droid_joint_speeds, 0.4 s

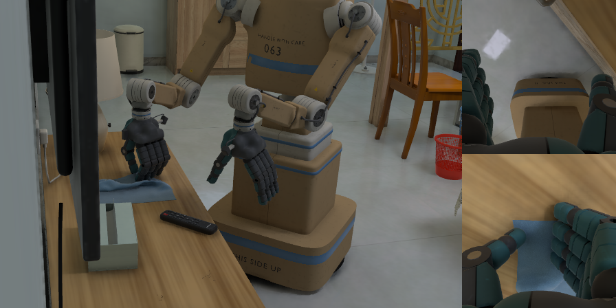R joints 33 19 87 20 -109 -70, 564 -296 489, -1 0 -100, 19 98 0, 39, tips 0 -34 180, 43 31 184, 14 31 184, -14 31 184, -43 31 184. L joints 45 -8 81 -4 -116 106, 576 69 535, -5 0 -100, 0 -100 0, 156, tips 0 97 180, 43 -93 183, 14 -93 183, -14 -93 183, -43 -93 183. Torso joints 239. Camera 2082 771 1268, -84 -41 -36, -46 89 6

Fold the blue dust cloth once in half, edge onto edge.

[0.00, -0.01, -0.04, -0.01, 0.03, -0.01, 0.75, 0.000, 0.000, 0.000, 0.000, 0.000, 0.000, 0.000, 0.000, 0.000, 0.000, 0.000, 0.000, 0.000, 0.000, 0.000, 0.00, 0.00, -0.01, 0.00, 0.00, 0.00, 0.00, 0.000, 0.000, 0.000, 0.000, 0.000, 0.000, 0.000, 0.000, 0.000, 0.000, 0.000, 0.000, 0.000, 0.000, 0.000, 0.000]
